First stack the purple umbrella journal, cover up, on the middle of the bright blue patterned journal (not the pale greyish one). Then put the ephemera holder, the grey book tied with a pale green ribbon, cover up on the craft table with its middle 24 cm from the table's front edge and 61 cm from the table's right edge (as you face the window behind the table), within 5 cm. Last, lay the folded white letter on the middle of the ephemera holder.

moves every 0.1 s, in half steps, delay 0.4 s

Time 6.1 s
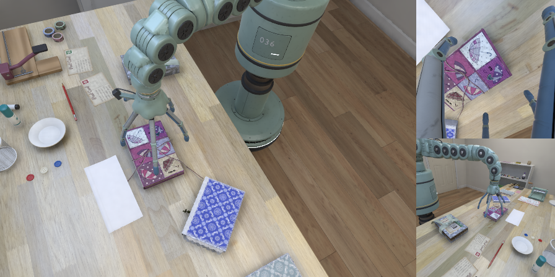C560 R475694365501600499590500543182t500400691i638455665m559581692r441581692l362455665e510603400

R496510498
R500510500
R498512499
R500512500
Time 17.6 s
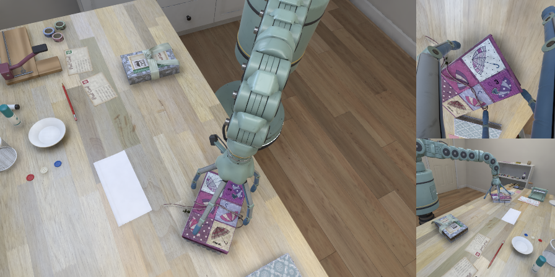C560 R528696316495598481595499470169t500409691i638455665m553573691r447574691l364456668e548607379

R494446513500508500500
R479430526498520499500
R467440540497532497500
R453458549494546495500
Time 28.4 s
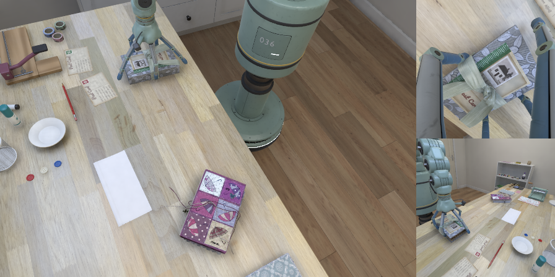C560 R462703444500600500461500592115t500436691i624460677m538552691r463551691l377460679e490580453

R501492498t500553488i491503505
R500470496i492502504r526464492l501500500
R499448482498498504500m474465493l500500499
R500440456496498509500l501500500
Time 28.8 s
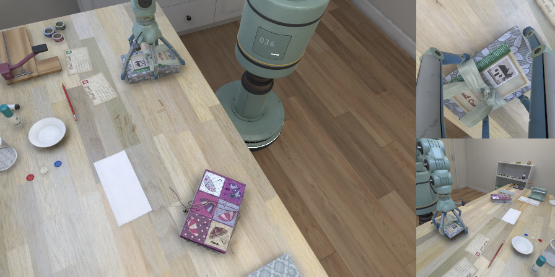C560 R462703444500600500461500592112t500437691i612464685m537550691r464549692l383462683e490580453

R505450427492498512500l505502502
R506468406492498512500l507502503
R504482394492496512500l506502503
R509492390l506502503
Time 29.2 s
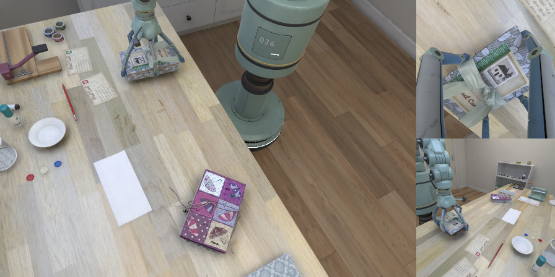C560 R462696442498600499460500592110t500437691i607465687m536549691r465548691l386463684e492575453

R513496389500496500500
R515502390504496491500
R517512396506498487500l503501501
R516526413504498486500t500554488
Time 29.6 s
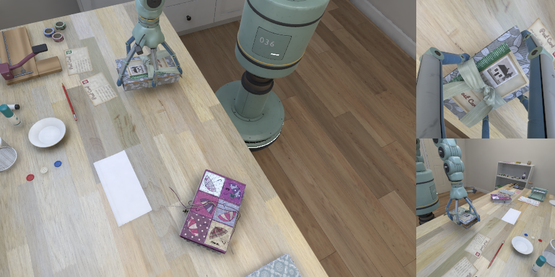C560 R463690421489599494458501591110t500437691i607465687m536549691r465548691l393465687e500570442

R513538433502498490500
R506544459
R502544481498500499500
R503532497
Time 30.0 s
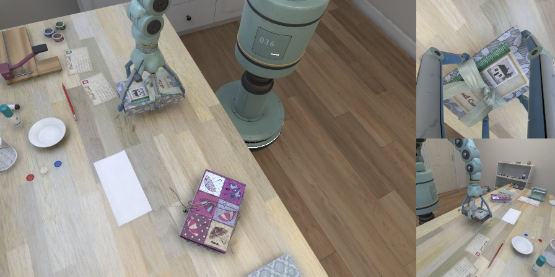C560 R467692399496600499456499590110t500436691i608465687m535549691r465548691l395466688e502577426

R500518500
R498506499
R497500501
hold
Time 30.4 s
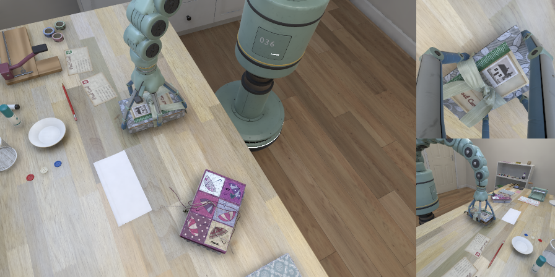C560 R469701391500600501456499590109t500436691i608465687m535548692r466547691l395466688e500589419

hold
hold
R500500500t500553489
Rt500537496i504499498m484479498r516479498l493498497
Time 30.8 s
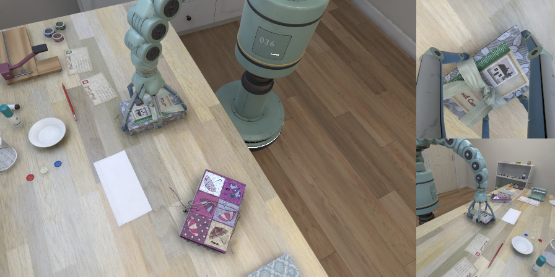C560 R469702391499600500456500590109t500436691i608465687m535548692r466547691l395466688e500591419

Rt500504502i516495491m502503502r498503502l477493486
Rt500482500i525492483m514519500r485520500l475492484
Rt500477499i519494487m516522499r483523499l478493484
Rt500477498i516495487m514519498r485520498l487496490
Rt500492499m505507499r495507499l491497493
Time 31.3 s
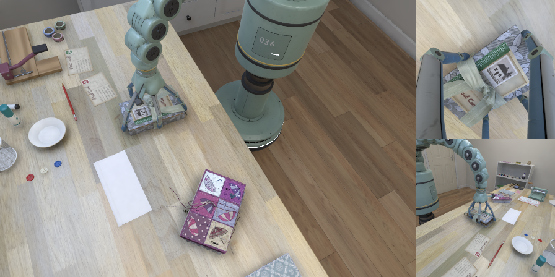C560 R469703391499600500456500590110t500435692i609464686m535549692r465548692l392465687e500591419

Rt500500499m500500499r500500499
Rt500502500m499498500r501498500
Rt500501500
R500496500m500501500r500501500
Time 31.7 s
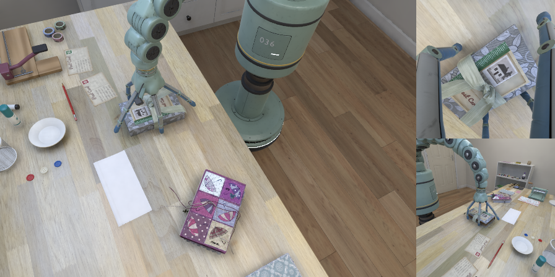C560 R469702391499600500456500590164t500412691i635456668m552571691r448571691l364456668e500591419

R500476500t500496500m503504500r497503500
R500454500499500502500t500497500m502502500r498502500
R499438497496500505500t500493500m504506500r496506500
R499436497495500506500t500499500m500501500r499501500
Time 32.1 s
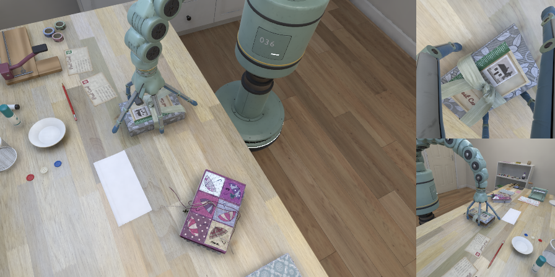C560 R469702391499600500456500590161t500413691i638455666m551570691r449570691l361455665e500591419

R495440496493500510500t500495500m503504500r497504500
R496456498494500508500t500493500m504506500r496506500
R496476498496500505500
hold
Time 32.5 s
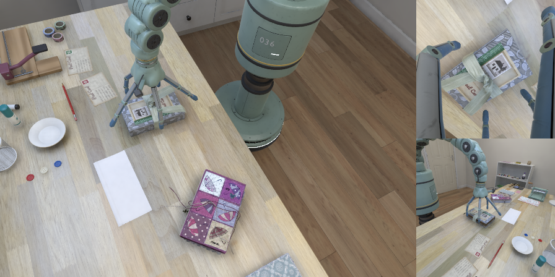C560 R469692391497600497456501590173t500407691i638455666m554575691r446575691l361455665e502583420

R500502500
R500500500
hold
Ri494502505l506502505
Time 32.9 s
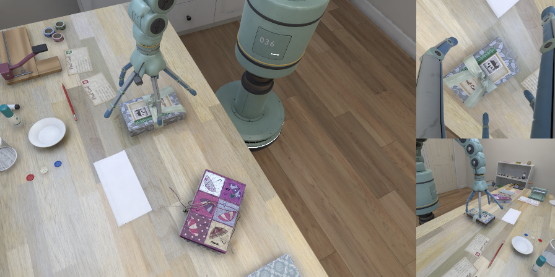C560 R468684390491599493456503590182t500400691i638455666m559581691r441581691l361455665e506573422

Ri481506514l520506514
Ri467511521l533511521
Ri465511520l535511519
Ri476508512l524508512
hold
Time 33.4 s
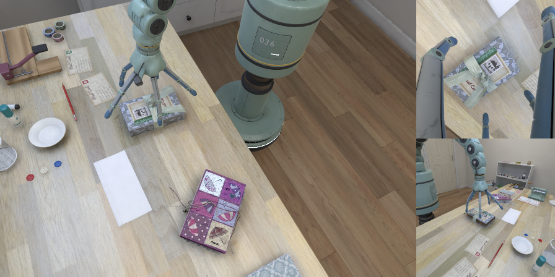C560 R468684390492599493456502590182t500400691i637456666m559581691r441581691l363455667e506574422

hold
hold
R494500475494508504500t500503500i497501500m498497500r502497500l503501500
R486498450488518508500t500508500i491503500m495493500r505492500l508503500
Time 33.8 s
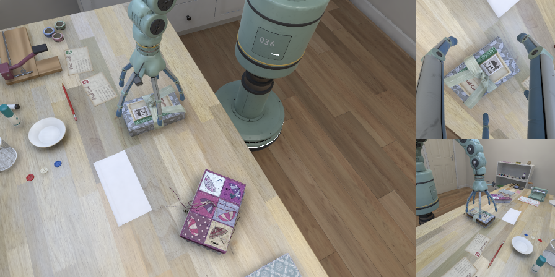C560 R468684390492599493456502590182t500400691i599468690m559581691r441581691l401468690e506574422

R482498424482528511500t500511500i488504500m493490500r507490500l512504500
R479498407475534513500t500510500i488504500m493490500r507490500l511504500
R476500393467538514500t500507500i489504500m493490500r507490500l511504500
R476502384464540512500t500506500i489504500m493490500r507490500l511504500
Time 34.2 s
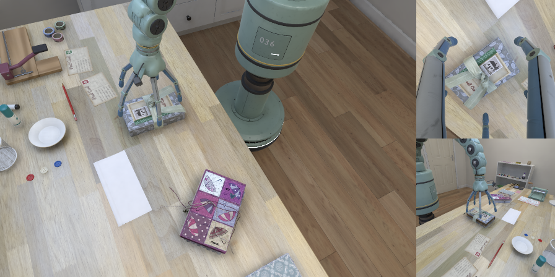C560 R467684388491599492458503591182t500401691i595469691m558580691r441581691l405469691e506574421

R480508381462540511500t500506500i488504500m493490500r507490500l511504500
R485514379461538509500t500507500i488504500m493490500r507490500l511504500
R485520383460534506500t500508500i488504500m493490500r507490500l511504500
R486530395463528503500t500508500i488504500m493490500r507490500l511504500
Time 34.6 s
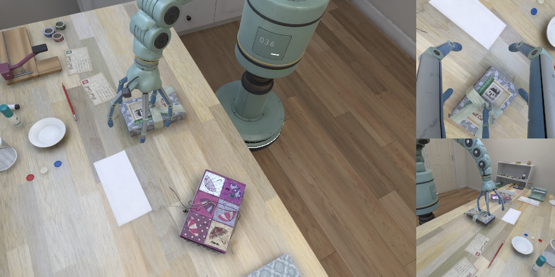C560 R462684369480596479479517596156t500414692i579474691m549568691r451568691l420474692e508578415

R481538412472520503500t500509500i488504500m493490500r507490500l511504500
R482546437481512502500t500510500i488504500m493490500r507490500l511504500
R481540460488506503500t500510500i488504500m493490500r507490500l511504500e505566478
R484532477t500510500i489504500m493490500r507490500l511504500
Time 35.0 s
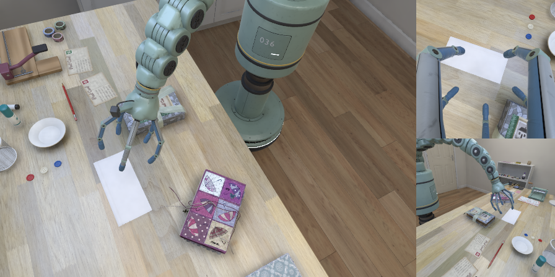C560 R458686343468587463505540591129t500423692i564479691m540555691r460555691l435479691e511590407

R493520490t500510500i489504500m493490500r507490500l511504500
R495506498t500510500i489504500m493490500r507490500l511504500
Rt500512500i489504500m493490500r507490500l511504500
R499500502499500502500t500512500i489504500m493490500r507490500l512504500
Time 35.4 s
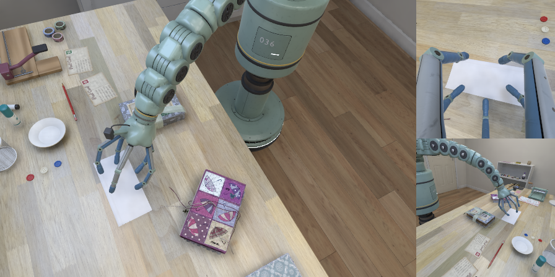C560 R454694328465582455515552584101t500435692i549484691m531543691r469542691l449483691e511607400

Rt500512500i490503500m493491500r507491500l512504500
Rt500512500i495502500m497496500r503496500l505502500
Rt500512500i496501500m498497500r502497500l505502500
Rt500513500
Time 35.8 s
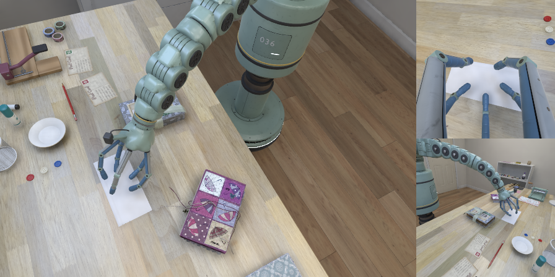C560 R453697327464581454514553583072t500449692i535489691m522530691r478530691l462488692e512611400

Rt500505499i491503498m494492498r506492498l509503498
Rt500516494i474508490m484478490r516478490l526509490
Rt500503499i497501499m498498499r502498499l503501499
R501504498t500500502i509497503m506508503r494508503l492497503
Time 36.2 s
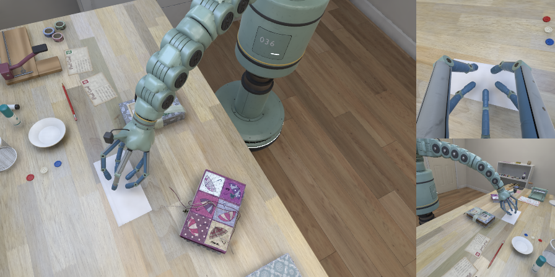C560 R453697327463581454514554583048t500465692i526491691m516522691r484522691l472491692e512610400

R503508499
R504512502
R504512502t500499500
R502510501
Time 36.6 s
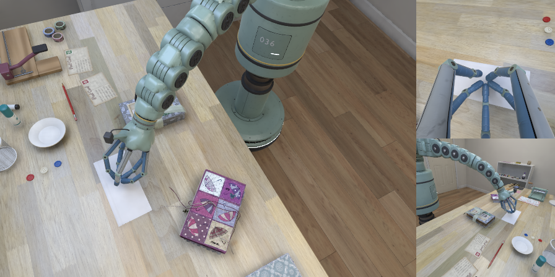C560 R453697327463581454514554583013t500480688i509497686m506508686r495508686l491497686e512610400

R500508500
R500510500
R502510501
R502510501
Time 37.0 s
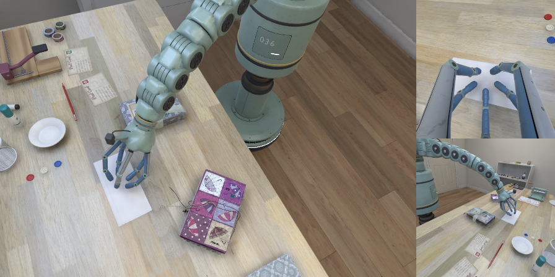C560 R454699327463581454514554583039t500474692i524492691m515521691r485521691l476492692e512611400

R502512501
R500500500
Rr497504502
Rr497505502
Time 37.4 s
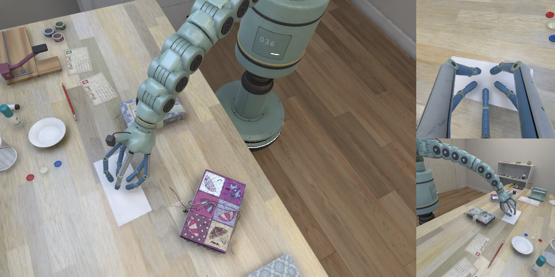C560 R454701327463581454514554583039t500474692i524492691m515521691r485520691l476492692e512613399

Rr498502501
hold
Rr498503501
hold
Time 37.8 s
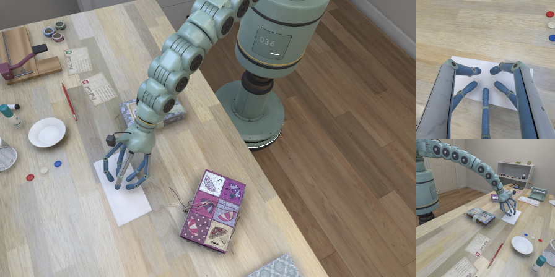C560 R454701327463581454514554583039t500474692i524492691m515521691r485520691l476492692e512613399

R500504500501498503500
R501508503505492504500r497504501
R501508507507486508500
R498506510512482512500
R499504513515478516500r495507502
R498504514517474516500r494508503
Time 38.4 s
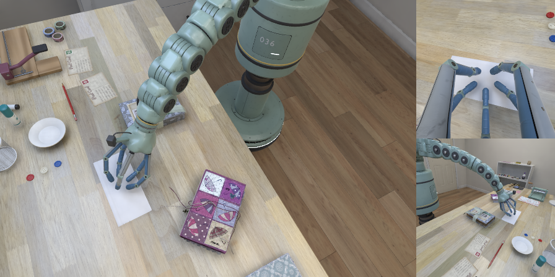C560 R454701327463581454512553584038t500474692i524492691m515521691r486519691l476492692e512613399

R499504517519472517500r494509503
R501504516520472518500r493510503
R504506515520472518500
R501506516519472517500r492511504
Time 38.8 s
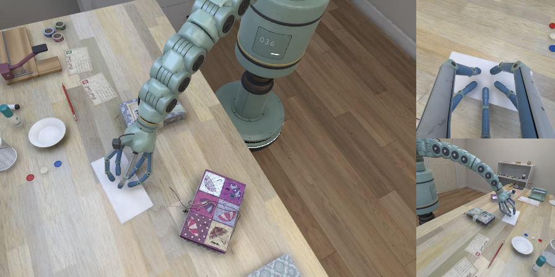C560 R454701329462581456495546589037t500474692i524492691m515521691r487518690l476492692e512612400

R503506517519470517500r491512504
R506508516519470517500r491512504
R510508516521470516500r491512503
R511508518521472516500
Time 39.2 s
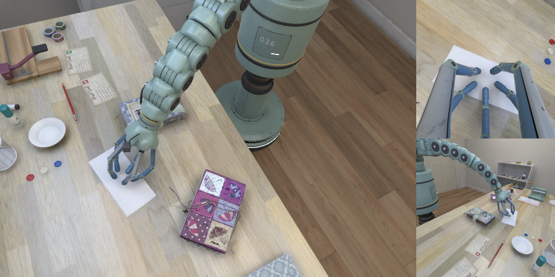C560 R455701332460582459472531591037t500474692i524492691m515521691r487518690l476492692e513610400

R510506516520472514500l497499501
R513504515520470514500r492511503
R514504513520470514500r493510503l494498501
R517504510522470514500
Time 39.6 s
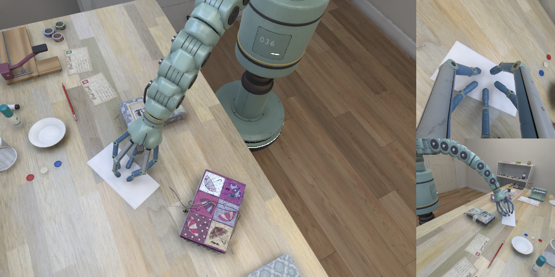C560 R456701335458582461450514585040t500474692i524492691m515521691r485521691l478493691e514607400

R516504507520470514500r496506502l493498502
R518504508520470514500r498503501l492498502
R519504506520470514500r500500501
R520504505520468514500r504494499l491497503
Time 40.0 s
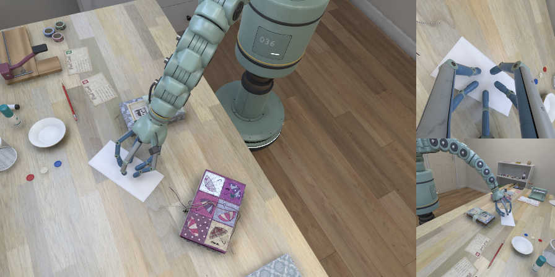C560 R459701338457582464432497573044t500474692i524492691m515521691r481526693l478493690e516604400

R519504506520468514500r505492498l490497503
R519504506521470512500l488496504
R520504505521470512500r503496498l487496504
R518504504519470511500l486495504
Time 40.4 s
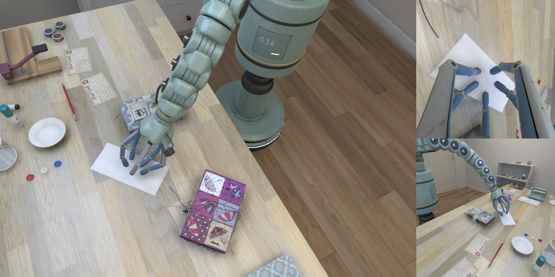C560 R463701339456583466419480555047t500474692i524492691m515521691r479529694l479493690e519602399

R519506506519468511500l485495504
R521508507519468511500
R523508508519468511500l486495503
R520508509519468511500l486495504
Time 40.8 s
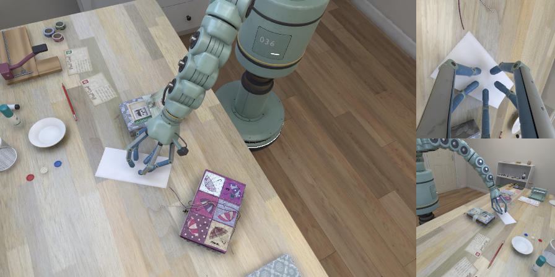C560 R467701341455584468412465532040t500474691i524492691m515521691r484522692l479493690e522600399

R520508509517466510500t500497501
R520506509518466508500t500496501
R520506509520468509500t500494502
R520506509519468511500
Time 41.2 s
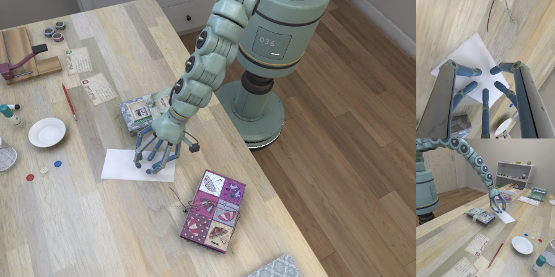C560 R471701342455584469411455506038t500477691i524492691m515521691r485521691l476492691e525599398

R519506511517466510500t500493502
R519506511517466510500t500492502l492497501
R529506513516472507500t500491503l495498501
R545506518514478504500t500490503l498499500
